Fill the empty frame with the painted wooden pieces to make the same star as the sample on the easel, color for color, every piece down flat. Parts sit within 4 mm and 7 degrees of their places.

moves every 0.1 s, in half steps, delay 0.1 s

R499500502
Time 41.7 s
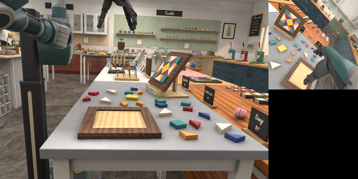C512 R484483427500600500597500523096t515488623i521606624m504606625r487607622l472604602e397479393

hold
Ri501500500r500489501l500498501
R499498504i502500500m501500500r500458494l502476507
Rm502500500r502436467l506446496
Rr503449447l507439468
Ri501500500r502476456l505460455
Rl501489465
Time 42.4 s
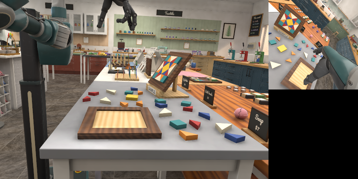C512 R484483428500600500597500523096t515488623i523606624m506606625r490540581l478542587e397479393

Rl500501483
Ri500498501r500501495
R510510510t500506501i500491501m500494500l501500497
R526528523500498500500t500511501i500486501m500488500
R543554540500496500500t500511501i500488500m500488500
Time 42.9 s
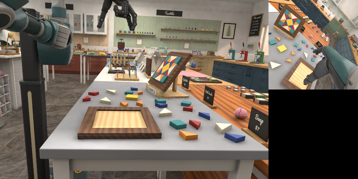C512 R486486429500600500597500523090t515493624i524596626m506600625r490540566l479539560e399479393

R559576551500496500500t500513500i500490499m500488500
R568590560500496500500t500513500i500489500m500488500
R572596565498494499500t500512500i500495500m500488500
R572596565498494499500t500506500i500495500m501495500
R572594565501494498500t500501500i500499500m501500500
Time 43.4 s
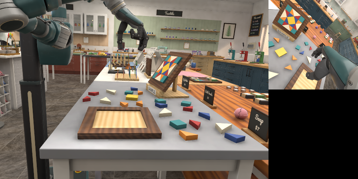C512 R501506442499600500596501527058t515510624i524583625m506583625r490540566l479539560e415481391

R571590566501494498500t500511499i500493500m500495499r500500499l500500498
R571588566t500502500i500499500m500498500r501500500l500500499
R571588566500496497500t500510499i500494499m500494499r500500499l500500499
R570590564500494497500t500496500i500502500m500501500r500500501l500500501
R569594562500494497500
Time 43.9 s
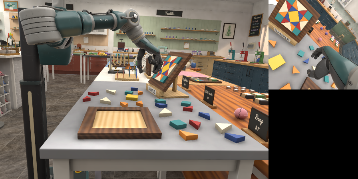C512 R520530458500600500595500532045t515518624i523578625m506579625r490540566l479539559e440494396

R569598562498496499500
R557596554498496499500
R541590539e539540527
R521564519
R507526507501500498500
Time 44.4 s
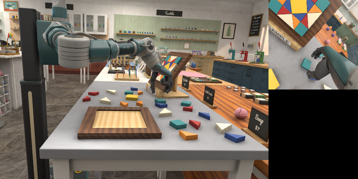C512 R535554471499600500594501535053t515513624i524581625m506581625r490540567l478539560e454507404

R499504502
hold
hold
hold
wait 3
R496510502
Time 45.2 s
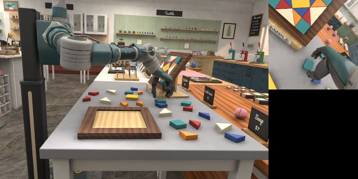C512 R536556471500600500594500535053t515513624i524581625m506581625r490540567l478539560e454508404

R496524502
R496526502
R497520500
hold
hold
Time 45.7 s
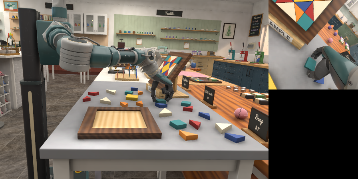C512 R535561471500600500594500535053t515513624i524581625m506581625r490540567l478539560e454509404

hold
Rt500506500i500494500m500495500
Rt500512500i500489500m500489500
Rt500512500i500488500m500489500
Rt500501500i500499500m500500501r500500499
Rt501505499i500499499m500500499r500500498l500500499
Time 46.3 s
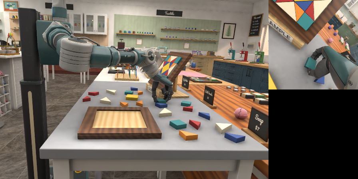C512 R535561471500600500594500535039t515519624i524573626m506574626r490540566l478539560e454509404

Rt501510498i499497499m500498499r500500497l501500497
R497484500t501511498i499495499r500500497
R495456497i499493499m500495499r500500497l501501497
R483440476500502497500t500510499m500494499r500500497l501500497
R462444442498508499500r500500497
R442460411500512500500r500500497l500500498
